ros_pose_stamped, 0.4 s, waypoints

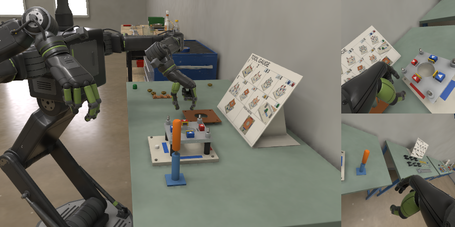R 388 -407 249, 0 0 -100, 97 -26 0, 41, tips 15 19 124, 24 75 125, 6 75 126, -10 40 66, -21 39 60. L 499 35 127, 7 -10 -99, -98 -18 -6, 24, tips 15 -20 124, 15 -73 125, 7 -44 74, -10 -40 66, -21 -39 59. Base. Camera 822 -952 517, -33 87 -37, 93 36 2
right_pose: {position: {x: 0.3876, y: -0.4073, z: 0.2491}, orientation: {x: -0.794, y: -0.608, z: 0.000, w: 0.000}}
right_gripper: {position: 0.0407}
right_thumb: {thumb_x: 0.0148, thumb_y: 0.0188, thumb_z: 0.1244}
right_index: {index_x: 0.0239, index_y: 0.0747, index_z: 0.1253}
right_middle: {middle_x: 0.0064, middle_y: 0.0745, middle_z: 0.1256}
right_ring: {ring_x: -0.0098, ring_y: 0.0404, ring_z: 0.0658}
right_little: {little_x: -0.0211, little_y: 0.0386, little_z: 0.0596}
left_pose: {position: {x: 0.4991, y: 0.0353, z: 0.1268}, orientation: {x: 0.767, y: -0.639, z: 0.060, w: 0.014}}
left_gripper: {position: 0.0235}
left_thumb: {thumb_x: 0.0153, thumb_y: -0.0201, thumb_z: 0.1241}
left_index: {index_x: 0.0155, index_y: -0.0734, index_z: 0.1250}
left_middle: {middle_x: 0.0067, middle_y: -0.0438, middle_z: 0.0737}
left_ring: {ring_x: -0.0096, ring_y: -0.0402, ring_z: 0.0661}
left_little: {little_x: -0.0209, little_y: -0.0394, little_z: 0.0592}
base: {forward: 0.0000, left: 0.0000, turn_left: 0.000}

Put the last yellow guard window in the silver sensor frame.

right_pose: {position: {x: 0.3873, y: -0.4076, z: 0.2489}, orientation: {x: -0.794, y: -0.607, z: 0.000, w: 0.000}}
right_gripper: {position: 0.0411}
right_thumb: {thumb_x: 0.0148, thumb_y: 0.0189, thumb_z: 0.1244}
right_index: {index_x: 0.0238, index_y: 0.0750, index_z: 0.1253}
right_middle: {middle_x: 0.0059, middle_y: 0.0753, middle_z: 0.1257}
right_ring: {ring_x: -0.0099, ring_y: 0.0404, ring_z: 0.0657}
right_little: {little_x: -0.0208, little_y: 0.0386, little_z: 0.0595}
left_pose: {position: {x: 0.4333, y: 0.1761, z: 0.1185}, orientation: {x: 0.628, y: -0.777, z: 0.036, w: 0.019}}
left_gripper: {position: 0.0238}
left_thumb: {thumb_x: 0.0152, thumb_y: -0.0204, thumb_z: 0.1239}
left_middle: {middle_x: 0.0067, middle_y: -0.0438, middle_z: 0.0738}
left_ring: {ring_x: -0.0097, ring_y: -0.0402, ring_z: 0.0662}
left_little: {little_x: -0.0215, little_y: -0.0394, little_z: 0.0586}
base: {forward: 0.0000, left: -0.0001, turn_left: 0.000}
